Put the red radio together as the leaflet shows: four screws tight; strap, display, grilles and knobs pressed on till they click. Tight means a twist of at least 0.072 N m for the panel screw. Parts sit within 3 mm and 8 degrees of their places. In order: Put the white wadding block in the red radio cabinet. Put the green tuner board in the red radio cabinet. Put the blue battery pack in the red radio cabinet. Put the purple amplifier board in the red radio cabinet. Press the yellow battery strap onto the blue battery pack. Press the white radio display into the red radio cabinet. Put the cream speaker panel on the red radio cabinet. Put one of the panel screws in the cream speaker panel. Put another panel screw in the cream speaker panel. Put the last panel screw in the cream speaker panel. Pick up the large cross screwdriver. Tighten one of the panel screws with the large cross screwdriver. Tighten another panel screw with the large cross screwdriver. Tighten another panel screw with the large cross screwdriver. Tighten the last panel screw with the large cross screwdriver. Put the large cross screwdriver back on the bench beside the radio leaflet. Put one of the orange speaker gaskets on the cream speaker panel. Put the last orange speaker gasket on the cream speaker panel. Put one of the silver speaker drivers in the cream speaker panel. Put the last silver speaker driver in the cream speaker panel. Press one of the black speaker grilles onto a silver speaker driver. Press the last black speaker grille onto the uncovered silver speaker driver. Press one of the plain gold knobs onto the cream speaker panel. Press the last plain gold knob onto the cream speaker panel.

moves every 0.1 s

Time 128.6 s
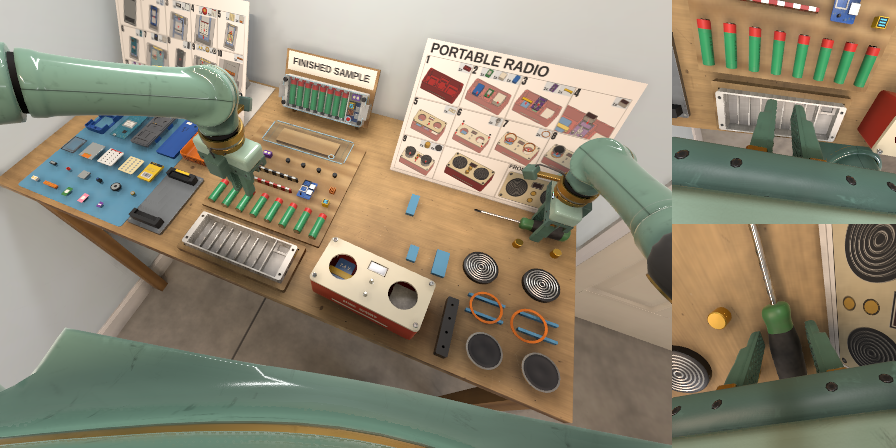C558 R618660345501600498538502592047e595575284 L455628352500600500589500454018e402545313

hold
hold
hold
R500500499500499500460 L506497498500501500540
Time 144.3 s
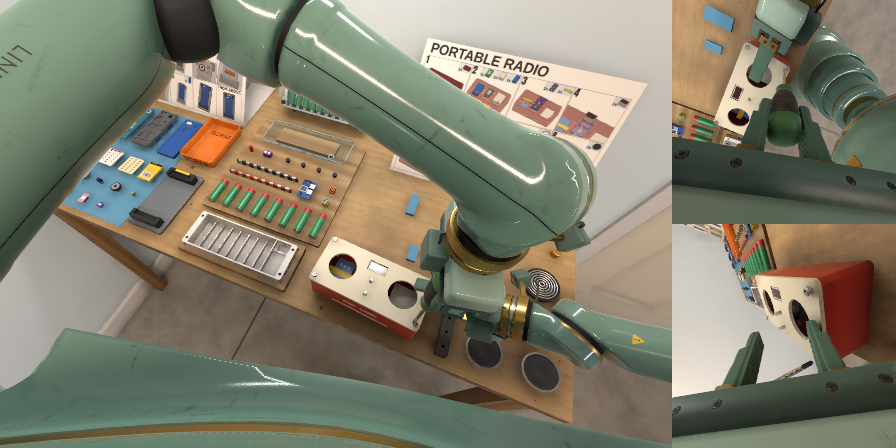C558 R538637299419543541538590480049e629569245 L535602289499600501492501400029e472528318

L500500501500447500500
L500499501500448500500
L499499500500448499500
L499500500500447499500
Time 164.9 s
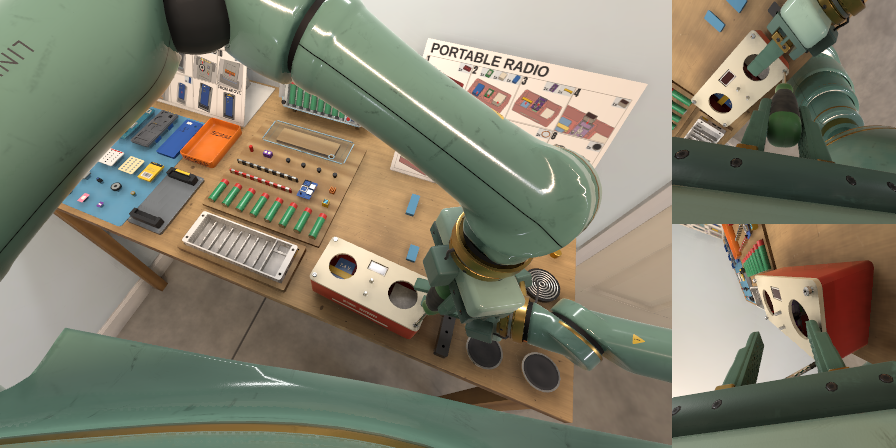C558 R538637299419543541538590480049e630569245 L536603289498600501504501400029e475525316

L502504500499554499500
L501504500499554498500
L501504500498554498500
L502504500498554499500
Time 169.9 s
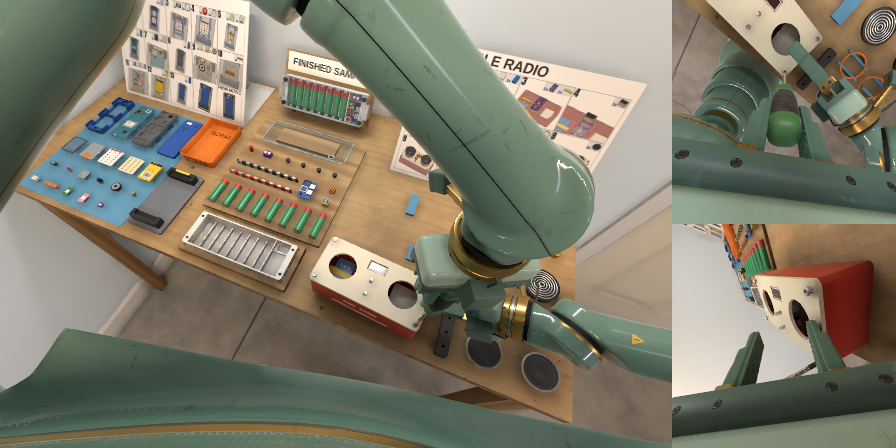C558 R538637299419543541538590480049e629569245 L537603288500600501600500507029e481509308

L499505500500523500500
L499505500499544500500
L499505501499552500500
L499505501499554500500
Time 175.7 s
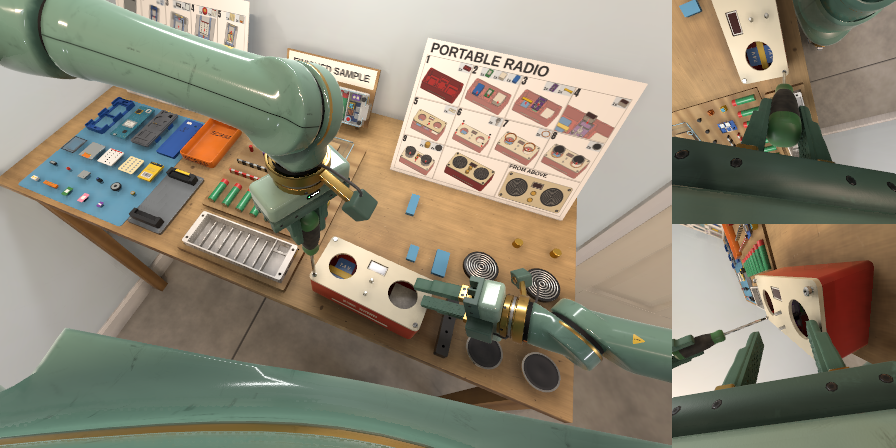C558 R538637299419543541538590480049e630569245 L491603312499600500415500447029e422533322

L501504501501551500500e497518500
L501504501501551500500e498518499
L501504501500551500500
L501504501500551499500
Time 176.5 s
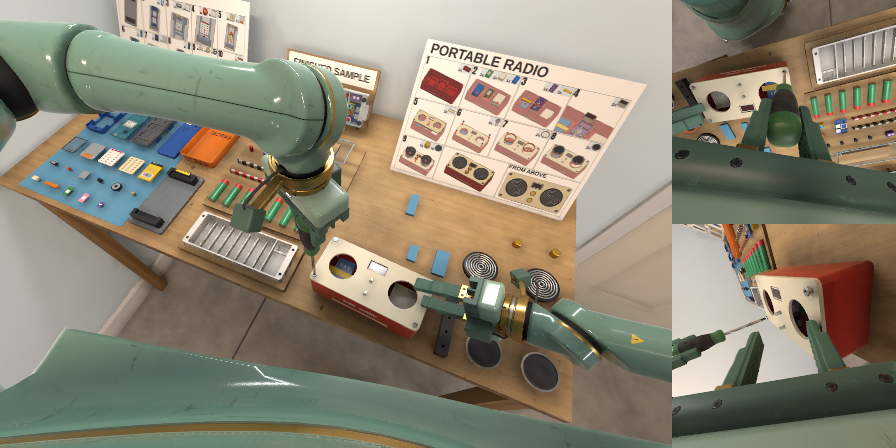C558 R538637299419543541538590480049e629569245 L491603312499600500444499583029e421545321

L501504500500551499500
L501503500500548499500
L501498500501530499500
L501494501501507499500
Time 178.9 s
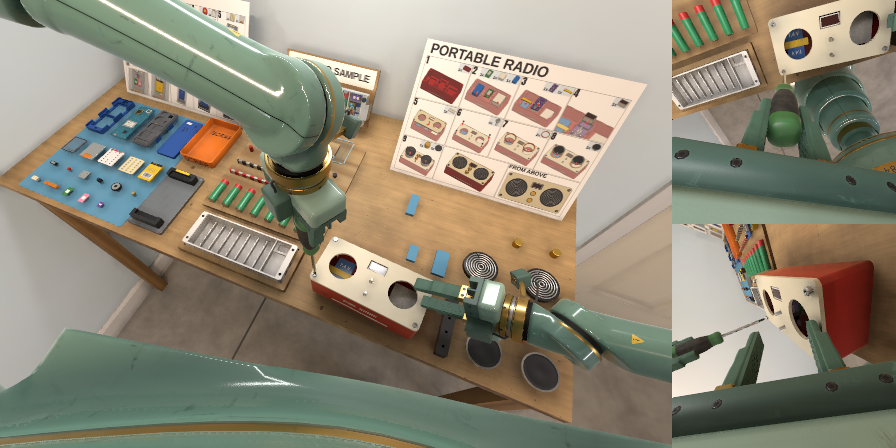C558 R538637299419543541538590480049e629569245 L491601312499600501568501426029e426518321

L500499500500447500500
L499500500500447500500
L499500500500447499500
L500499500500451499500
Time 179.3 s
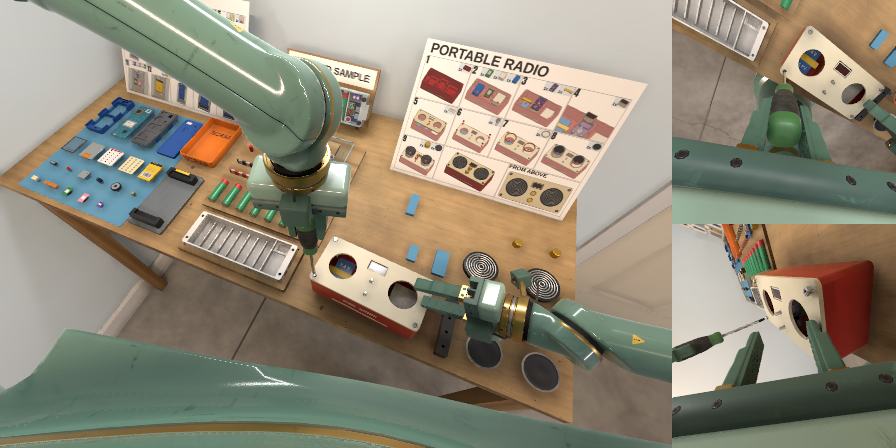C558 R538637299419543541538590480049e629569245 L491601311500600501600500497029e429512319

L500499500500470500500
L500500500500490500500
hold
hold
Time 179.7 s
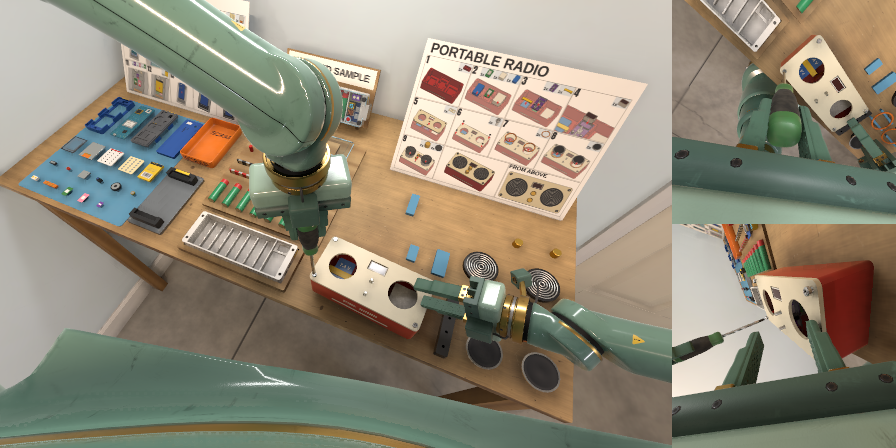C558 R538637299419543541538590480049e630569245 L491601311500600501599500515029e430510319

L500501501
L500502501
L500505500
L500507500500503500500
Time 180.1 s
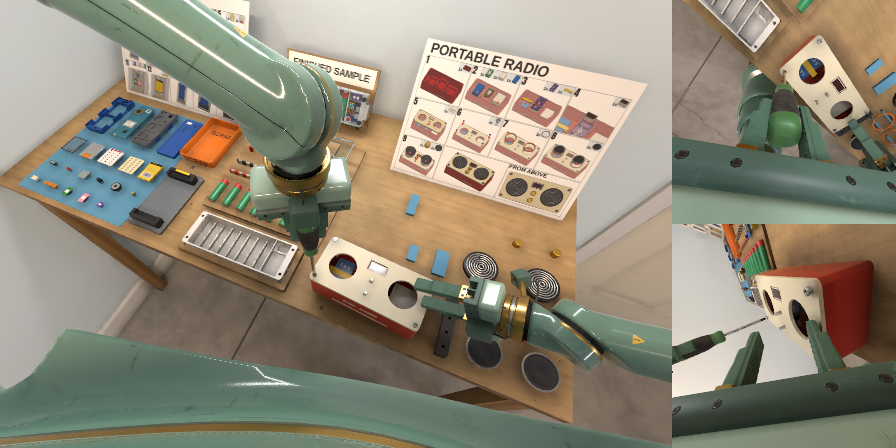C558 R538637299419543541538590480049e630569245 L491603312500600501599500514029e430510319

L499505500500521500500
L499504500500541500500
L499504501500550500500
L499504501500552501500
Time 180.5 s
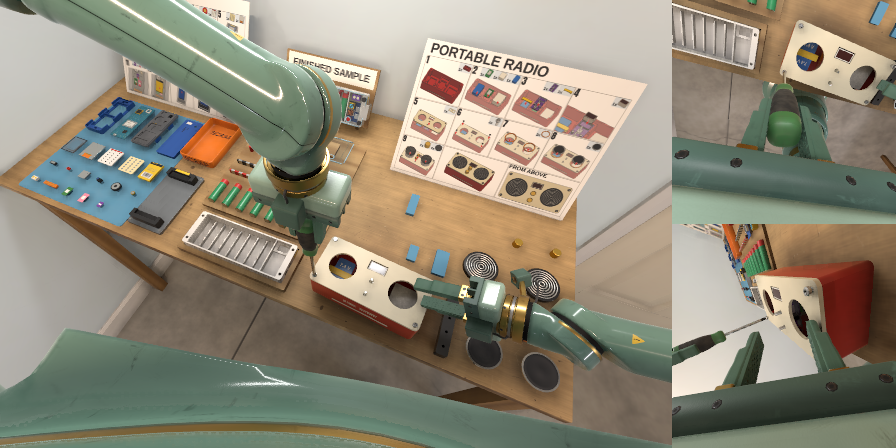C558 R538637299419543541538590480049e630569245 L491603312500600501590500456029e428514320

L499504501500552501500
L499504501500552500500e492520503
L499504501500553500500e492520503
L499504502500552500500e493519502
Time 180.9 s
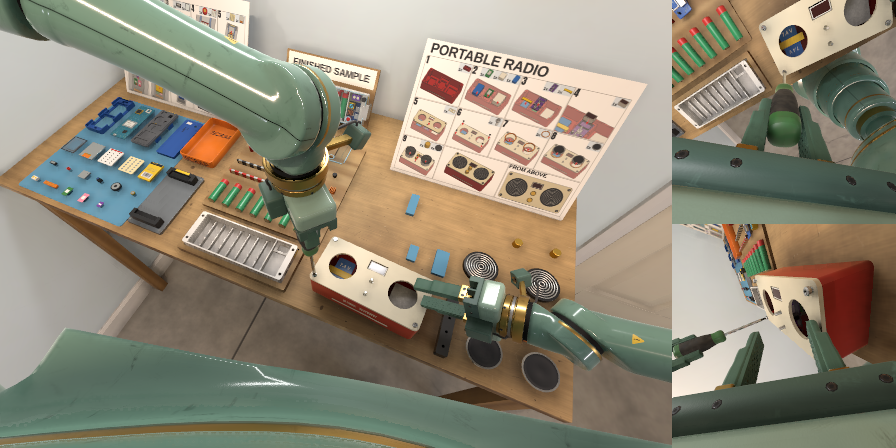C558 R538637299419543541538590480049e630569245 L491603312500600501532501405029e425521321

L500504502500552501500
L500504502500552501500
L500504502500553500500
L500504501501552500500
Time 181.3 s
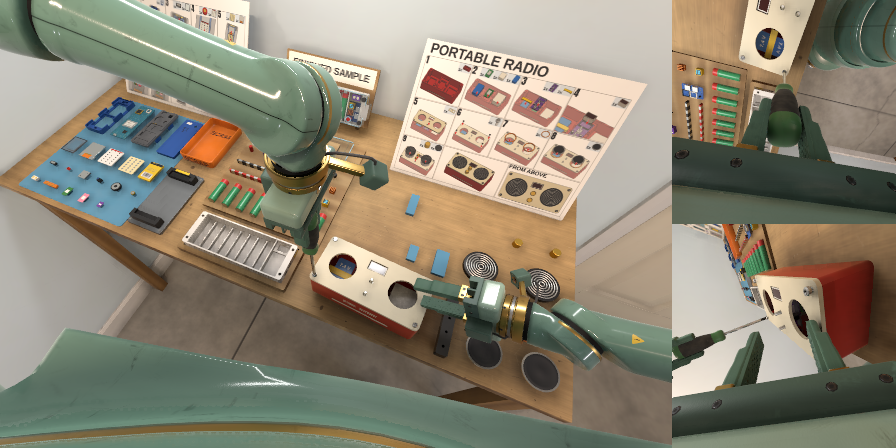C558 R538637299419543541538590480049e629569245 L491603313500600500455500410029e423527322

L500504501501551500500
L501504502501552500500
L501504502500553500500
L501504501501553500500
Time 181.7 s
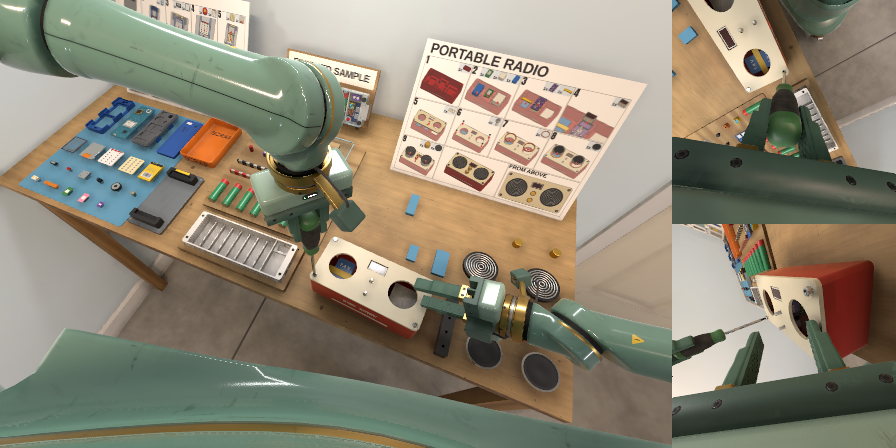C558 R538637299419543541538590480049e629569245 L491603313499600500405499468029e422532322

L501504501501552499500
L501504501501552499500
L501504501501552500500
L501504501501552500500
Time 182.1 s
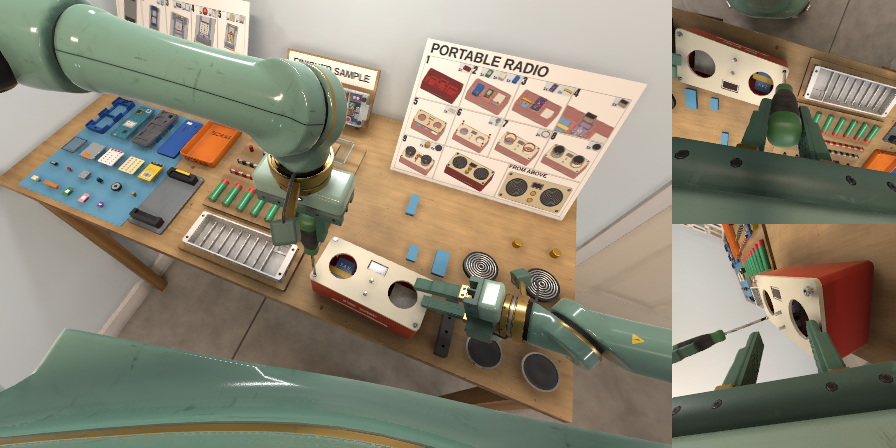C558 R538637299419543541538590480049e629569245 L491603313499600500411499545029e422538322

L501503501501552499500e497520498
L501503500501551499500
L501503500501552499500
L501503500500549499500
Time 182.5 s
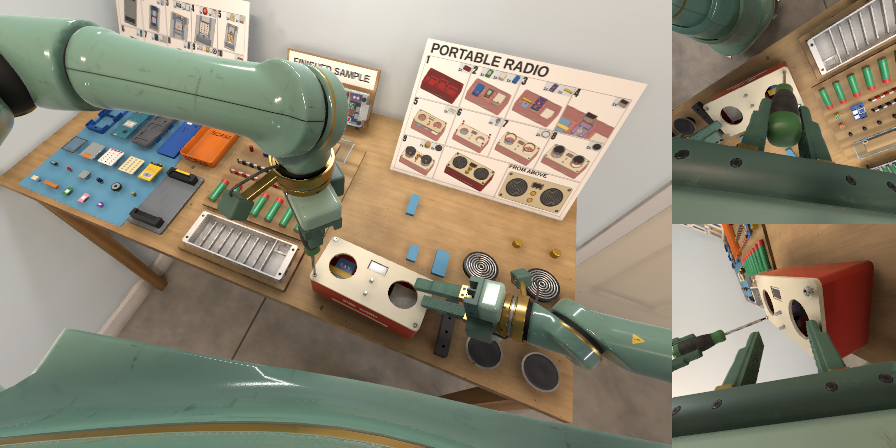C558 R538637299419543541538590480049e630569245 L491603312499600500467499594029e421544321

L501498501500530499500
L501494501501508499500
L501493501501480499500
L500497499500458499500
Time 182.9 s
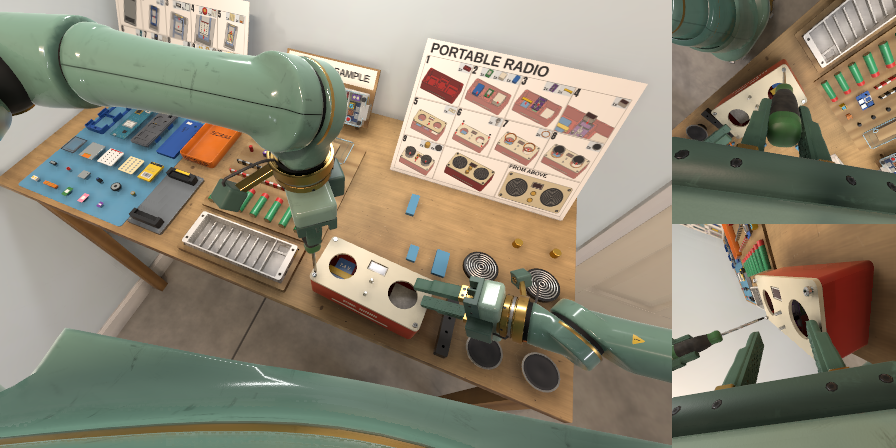C558 R538637299419543541538590480049e630569245 L492601312500600501462499592029e421543321

L500499499500449500500
L500499500500448500500
L500500500500448500500
L499500500500448500500
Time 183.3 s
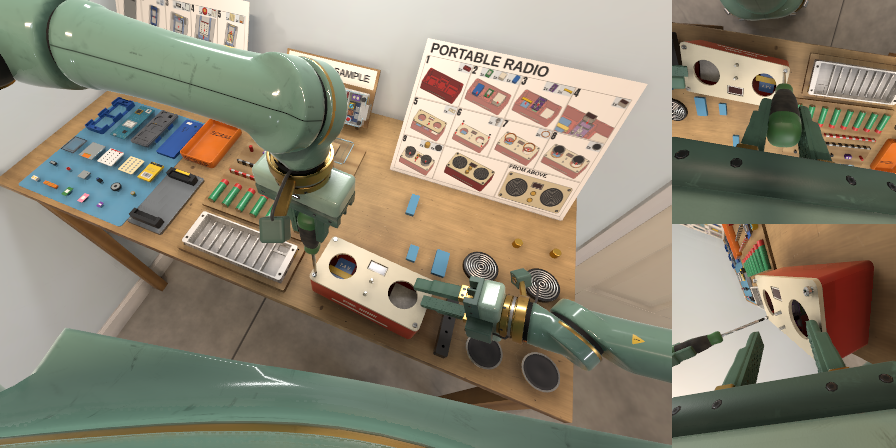C558 R538637299419543541538590480049e629569245 L492602312499600501407499537029e421537322

L499499500500448500500
L500499500500448499500
L500500500500448499500
L499500500500448500500
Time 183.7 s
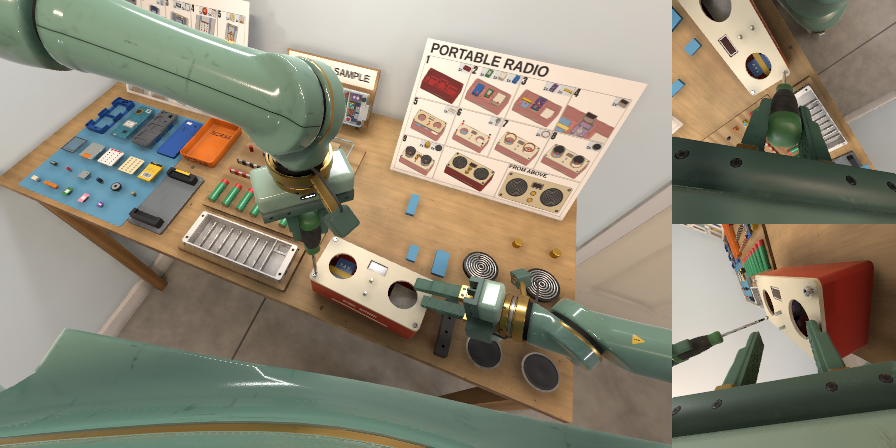C558 R538637299419543541538590480049e629569245 L491602312500600501409500459029e422531322

L499500500500448500500
L500499500500447500500
L500499500500447500500
L500500500500447500500
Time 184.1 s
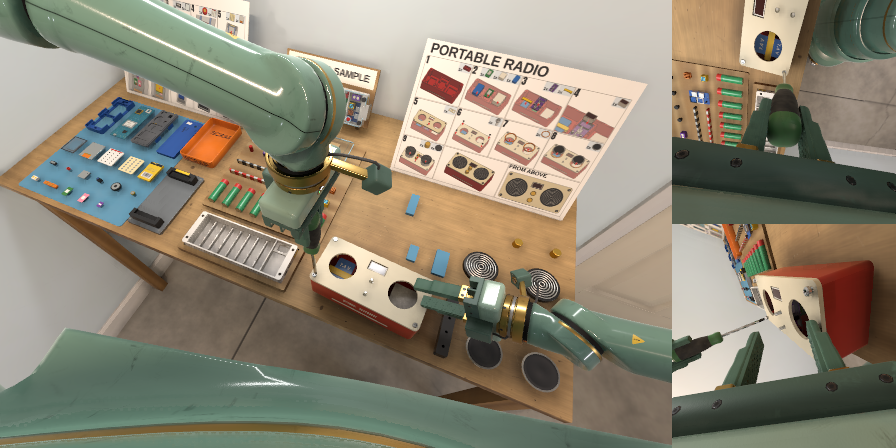C558 R538637299419543541538590480049e629569245 L491601312499600501466501406029e424524321

L499500500500447499500
L499499500500448499500
L500499500500448500500
L500500500500448500500
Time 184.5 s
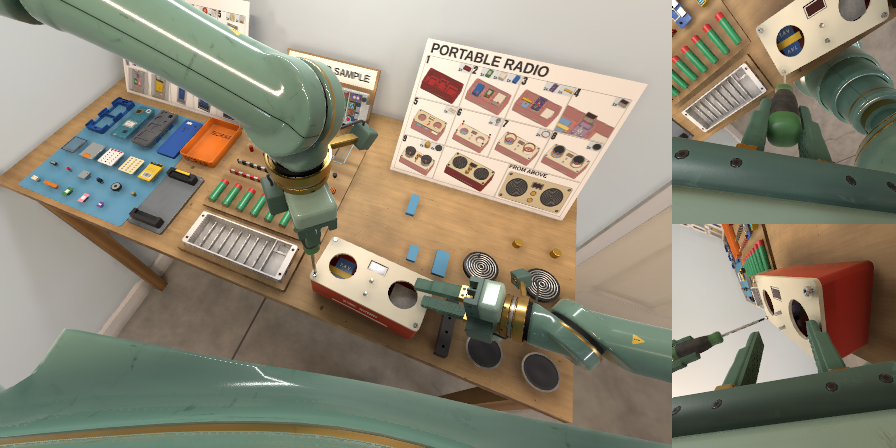C558 R538637299419543541538590480049e630569245 L491601312499600501544501410029e427517320

L500500500500447500500
L499499500500448499500e504489497
L499499500500448499500
L499500500500447500500
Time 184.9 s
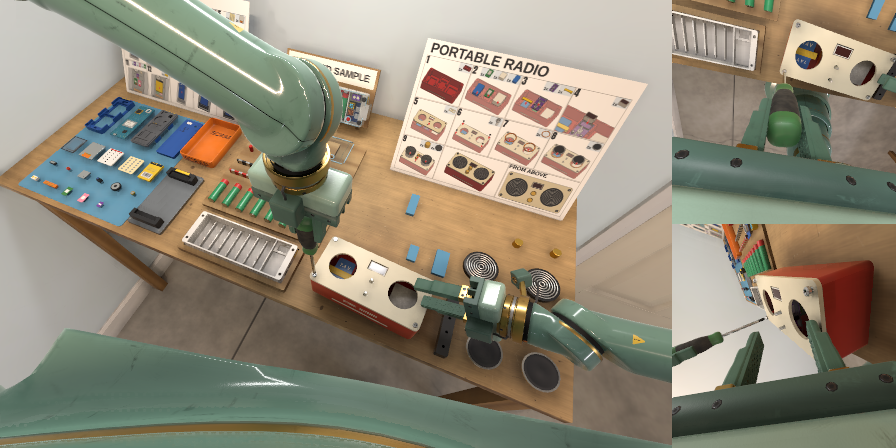C558 R538637299419543541538590480049e630569245 L491601312500600501595500470029e429512319

L500500500500447500500
L500499500500452500500
L500499500500470500500
hold
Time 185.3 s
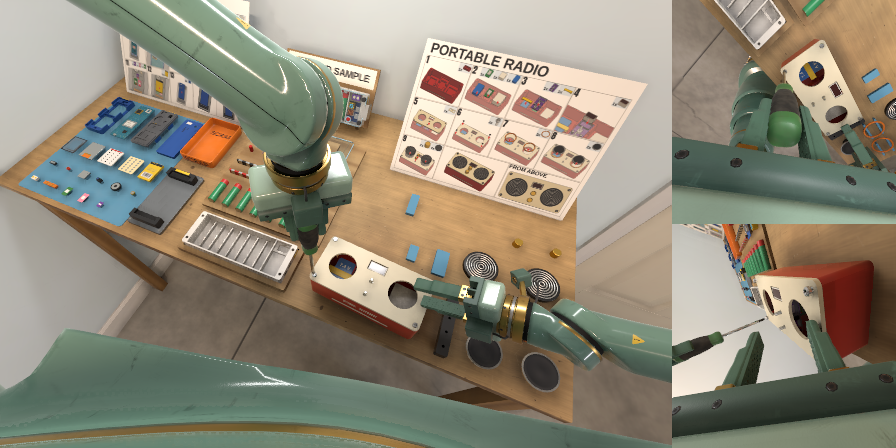C558 R538637299419543541538590480049e629569245 L491601312499600501597500526029e433506317

hold
L500500500500500500500
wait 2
L501501499
L502502499
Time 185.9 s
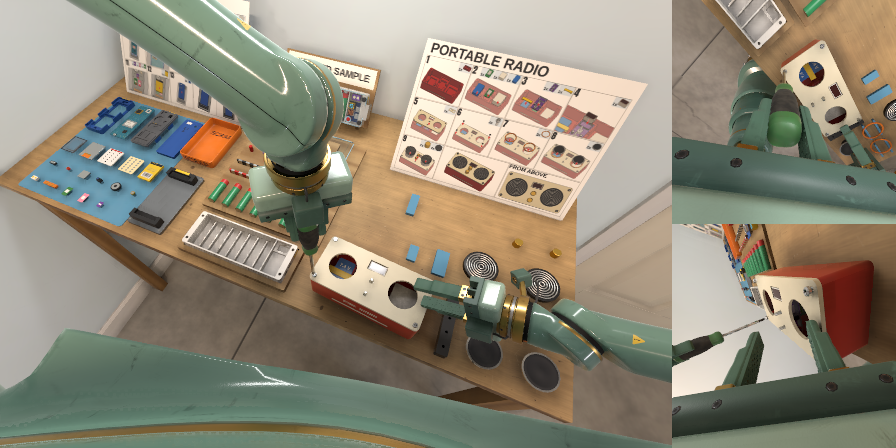C558 R538637299419543541538590480049e630569245 L491602311500600501597500526029e433506317

L501505500
L500507500500503500500
L499505500500522500500
L499504500500542500500
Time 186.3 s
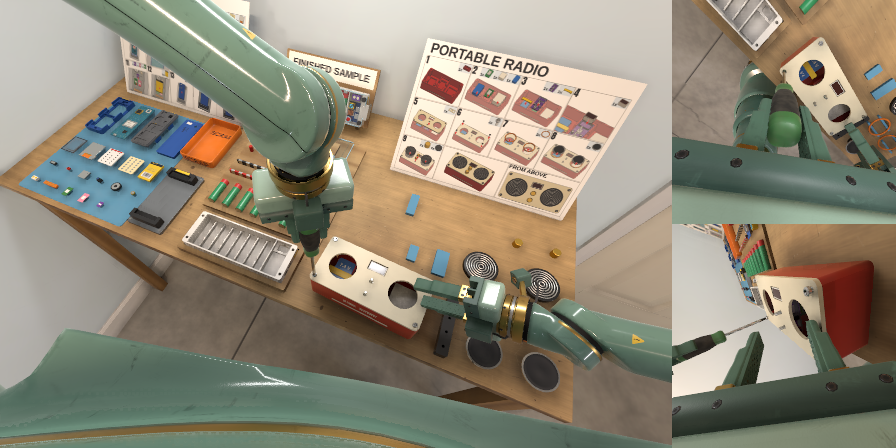C558 R538637299419543541538590480049e629569245 L492603311499600501599500513029e433508318

L499504500499551500500
L499504501499553500500
L499504501499553500500
L499504501499553500500
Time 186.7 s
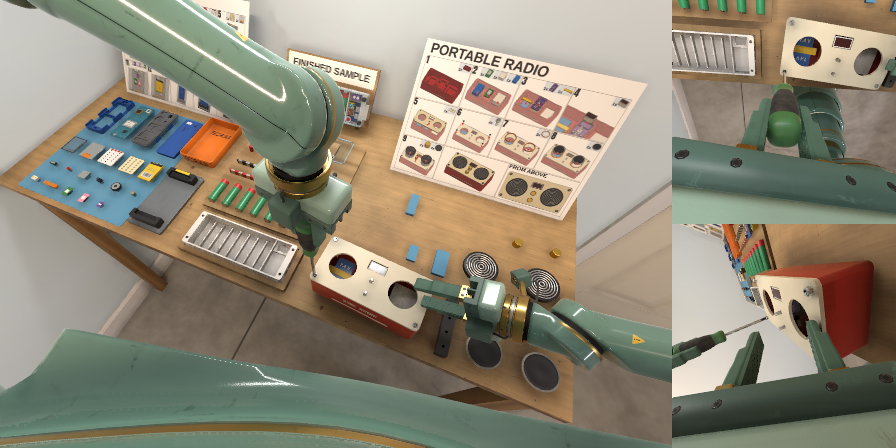C558 R538637299419543541538590480049e630569245 L491603312499600501579501439029e429514320

L499504501499553500500
L500504501500553500500
L500504501500553500500
L500504501500553500500
